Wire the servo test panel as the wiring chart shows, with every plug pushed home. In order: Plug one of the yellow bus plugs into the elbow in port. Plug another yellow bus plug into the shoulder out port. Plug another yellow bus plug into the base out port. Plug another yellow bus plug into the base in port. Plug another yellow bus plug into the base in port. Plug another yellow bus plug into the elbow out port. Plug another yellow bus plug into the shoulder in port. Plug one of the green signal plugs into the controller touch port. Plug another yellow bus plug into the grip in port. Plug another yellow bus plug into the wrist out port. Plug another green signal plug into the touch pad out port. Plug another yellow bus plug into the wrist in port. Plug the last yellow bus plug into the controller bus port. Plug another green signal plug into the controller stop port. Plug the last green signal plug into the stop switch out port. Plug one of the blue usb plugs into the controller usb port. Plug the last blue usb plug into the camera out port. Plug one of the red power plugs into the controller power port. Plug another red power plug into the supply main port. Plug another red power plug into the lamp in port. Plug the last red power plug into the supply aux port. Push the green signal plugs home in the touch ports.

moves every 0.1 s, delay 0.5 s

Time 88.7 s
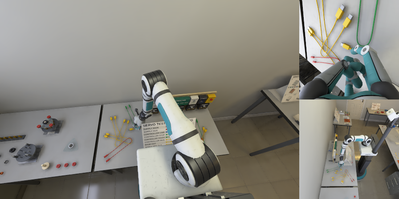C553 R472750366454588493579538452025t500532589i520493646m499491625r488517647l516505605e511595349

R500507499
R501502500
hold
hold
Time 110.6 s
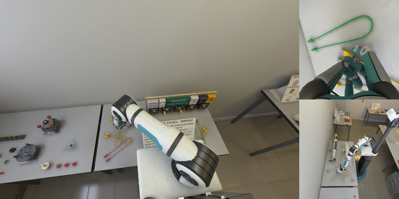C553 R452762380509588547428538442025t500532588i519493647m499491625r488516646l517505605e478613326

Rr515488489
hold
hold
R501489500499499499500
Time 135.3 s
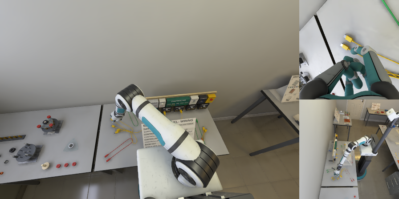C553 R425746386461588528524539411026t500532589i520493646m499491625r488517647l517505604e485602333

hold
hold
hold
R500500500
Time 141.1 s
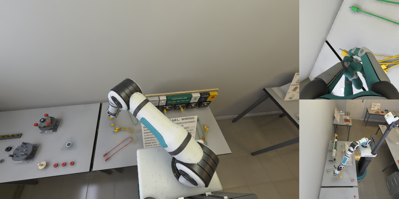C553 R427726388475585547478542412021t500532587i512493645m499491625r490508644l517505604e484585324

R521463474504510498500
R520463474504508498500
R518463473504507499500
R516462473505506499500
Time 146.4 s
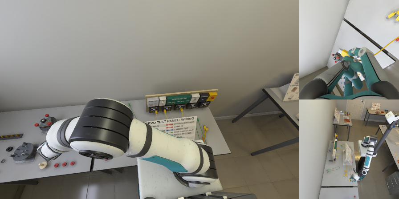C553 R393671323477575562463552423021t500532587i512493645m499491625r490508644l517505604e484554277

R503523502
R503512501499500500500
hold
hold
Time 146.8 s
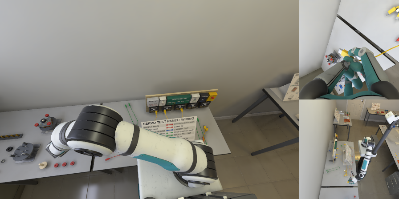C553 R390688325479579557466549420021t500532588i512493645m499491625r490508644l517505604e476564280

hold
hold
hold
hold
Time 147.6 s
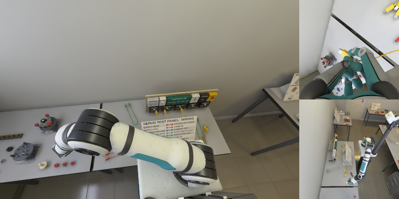C553 R391697326481581555465547419021t500532588i512493645m499491625r490508644l517505604e472571282

hold
R502504509500502500500
R504511520499504499500
R505518530498506499500
R506522536498507499500
R507525537498506499500
R507526535498505499500
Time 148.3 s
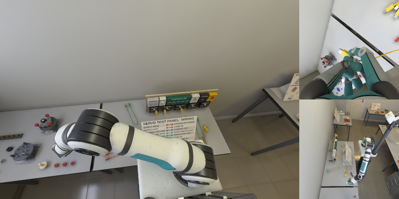C553 R391697326481581555465547419021t500532587i512493645m499491625r490508644l517505604e472571282

R507528533497504500500
R508530531497504500500
R509532530498503500500
R509533528498502501500
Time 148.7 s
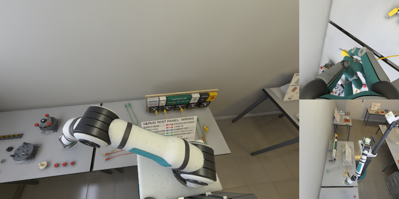C553 R393706340488583555459546421021t500532588i512493645m499491625r490508644l517505604e470578289

R509535526498501501500
R509535524498500500500
R508536522498500500500
R508537520499500501500
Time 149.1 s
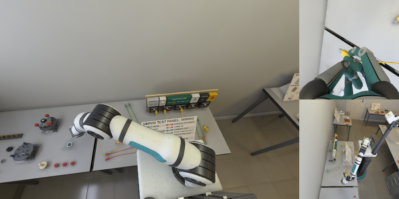C553 R396719354493585552454543422021t500532587i512493645m499491625r490508644l517505604e467590298

R507538517499499501500
R506535513499498501500
R505528507
R504520503
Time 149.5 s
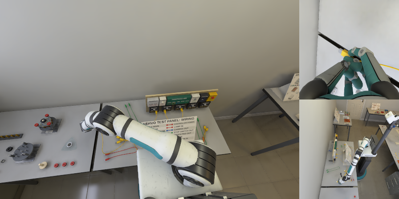C553 R399735366493587549453540421021t500532588i512493645m499491625r490508644l517505604e467604306

R502509501
hold
hold
hold
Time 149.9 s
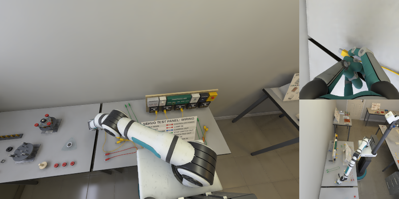C553 R401752373492588547454538420021t500532588i512493645m499491625r490508644l517505604e469621311

R501499499
hold
hold
hold
Ri510497500r494508500
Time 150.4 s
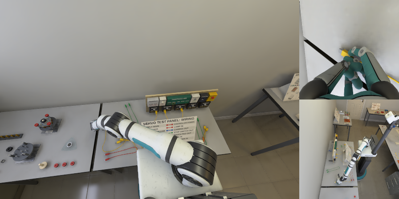C553 R402756374492588547454538420021t500532588i512493645m499491625r490508644l517505604e470627312

hold
Ri510497500r494508500
Ri508497500r495508500
Ri501501501r500503501
Ri498503502r503500502
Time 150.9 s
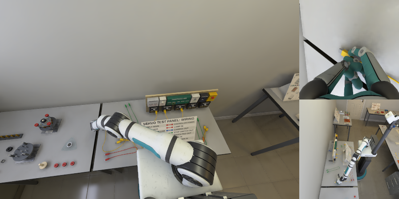C553 R402756374492588547454538420021t500532587i512493645m499491625r489508644l517505604e470627312

Rr504498502
Ri496504502r503498502
Ri495506501r504498501
Ri496507501r505498502
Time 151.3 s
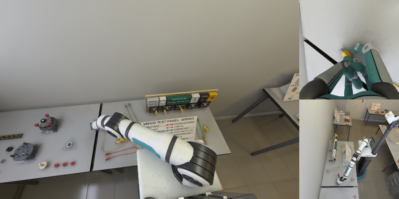C553 R402756374492588547454538420028t500532588i523490644m499491625r483517644l517505604e470627312

Ri498506501r506499501
Ri503504501r504501501
Ri507500501r502503500
Ri510497500r499506499
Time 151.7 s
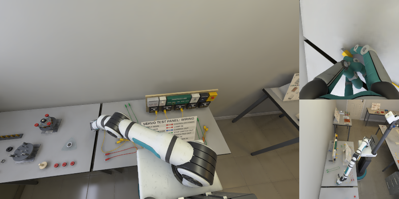C553 R401756374492588547454538420026t500532588i519492646m499491625r487516646l517505604e470627312

Ri509495499r495509499
hold
hold
R502492499i496500502r498497502
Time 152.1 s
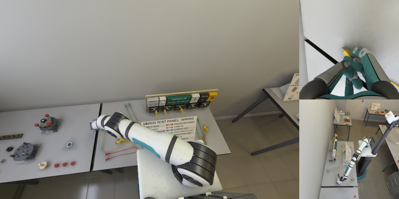C553 R401756374492588547454538420023t500532588i515497647m499491625r491514647l517505604e470627312

R502484498500499499500i490502500r501491501
R504477496498497499500i494501501r501493501
R510475493496495499500i499501500r502498500
R512480492496493499500r501502500
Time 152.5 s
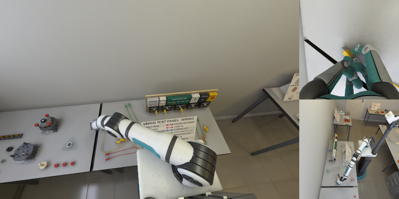C553 R401756374492588547454538420027t500532589i522493645m499491625r488519645l517505604e470627312

R508491495r501503500
Rr500502500
R501499499i501500500
R501498499m489492482
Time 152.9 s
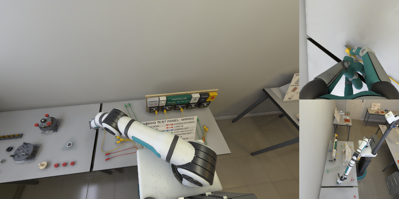C553 R403749373491589545457537418024t500532588i516494646m499491625r487513647l517505604e470620312

hold
R504498497499497500500
R508497495498493499500
R512496493498487498500
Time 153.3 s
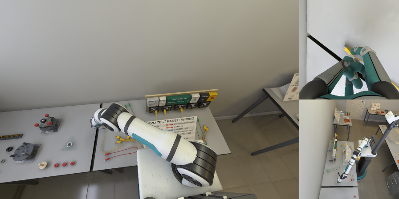C553 R405746371490590542462535415025t500532588i519494647m499491625r488516647l517505604e470611313

R515495490497481498500
R518493487496476499500
R522492484496474500500
R527491482496475501500
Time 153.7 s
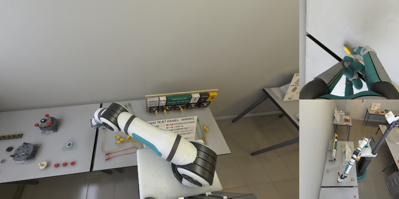C553 R406746370489591541465535413025t500532587i519494647m499491625r488516647l517505604e470610313

R529491479497476502500
R528491479498480502500
R525493481499486502500
R523494482500489502500
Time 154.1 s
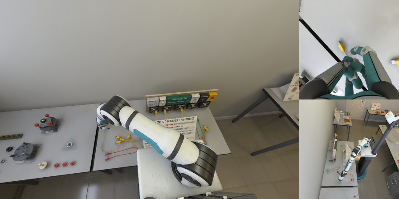C553 R412744366480593532493531405025t500532588i519494647m499491625r488516647l517505604e473602316

R523494482500489502500
R530492478501488503500
R538490471501487503500
R540495468502489503500
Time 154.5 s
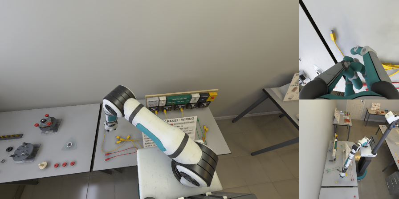C553 R422740358469593519524527407025t500532587i519494647m499491625r488516647l517505604e478591320

R538503469503492503500
R525513479504496503500
R507520492505499503500
R499516498
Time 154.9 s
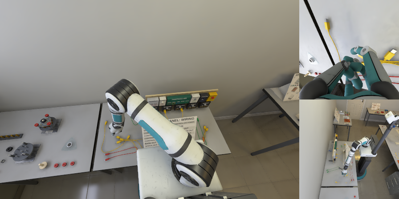C553 R434737349463592514539529412025t500532588i519494647m498491625r488516647l517505604e482583321

R500506499
R502500499501500500500
hold
hold
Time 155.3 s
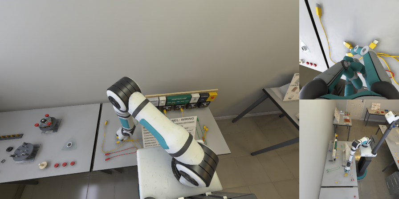C553 R446740339458589515545535418025t500532588i519494647m498491625r488516647l517505604e483581322

hold
R497498491
R493497482
R492497479
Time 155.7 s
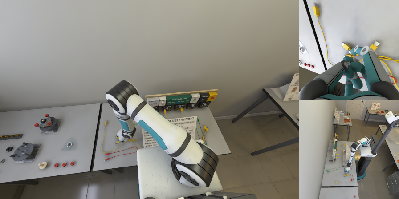C553 R445743339457589517545538419025t500532588i519494647m498491625r488516647l517505604e481586322

R494498482
R497498489
hold
hold
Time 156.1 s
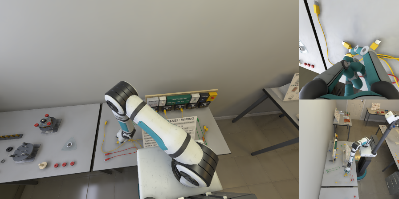C553 R444743336457589517545538419025t500532589i519494647m498491625r488516647l517505604e480586320

hold
hold
R500501499499495500500
R499502500499490500500
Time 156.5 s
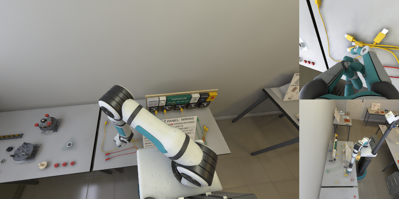C553 R442742330457589517545538419025t500532588i519494647m498491625r488516647l517505604e477585315

R498503501499485499500
R497504501499481499500
R495507500500477499500
R494508500501475499500
